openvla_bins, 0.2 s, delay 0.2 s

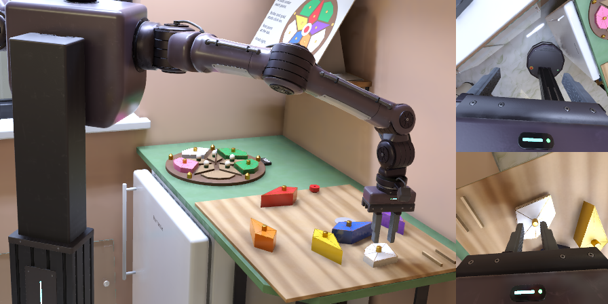R 363 199 1640, -6 94 32, -98 0 -20, 28. L -473 -336 1997, -5 95 32, 96 13 -24, 110. Base. Camera 755, 5 -95 -32

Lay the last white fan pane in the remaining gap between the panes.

128 128 128 128 128 128 66 128 128 128 128 128 128 255 128 128 128
